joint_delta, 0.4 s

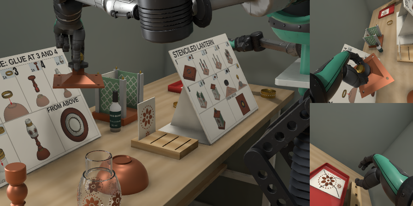R joints 6 31 33 66 92 -39 -75, 511 -595 130, 62 -2 -79, 79 -3 62, 36, tips 15 21 124, 24 72 125, 6 72 126, -10 40 66, -21 39 59. L joints 69 55 -65 84 95 -63 -33, 558 231 259, 0 0 -100, -57 82 0, 43, tips 15 -16 124, 24 -75 126, 7 -74 125, -10 -43 56, -22 -42 51. Torso joints 336. Camera -162 1192 525, 43 -85 -30, -89 -46 2

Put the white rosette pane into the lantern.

R522477525477461477484499t501499500i500500500m500500500r500500500l500500500 L461483485468497538470485t502473493i498511498m500514496r500500500l501500501 T537
